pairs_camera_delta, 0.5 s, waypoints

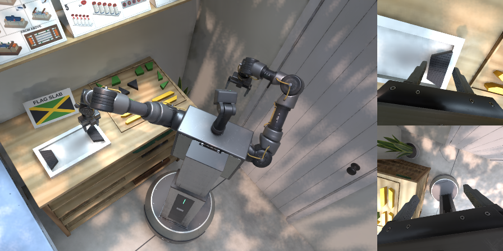R 284 -210 1741, -17 52 84, 92 39 -5, 110. L -559 8 1666, -18 52 84, 74 -49 46, 64. Base. Camera 1574, 17 -52 -84

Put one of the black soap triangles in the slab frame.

R: position x=+0 y=+0 z=+0 | L: position x=+5 y=-66 z=+39 rotation rx=+3.5 ry=-10.1 rz=-16.2 grip=+15 | base forward=+0 left=+0 turn_left=+0.0
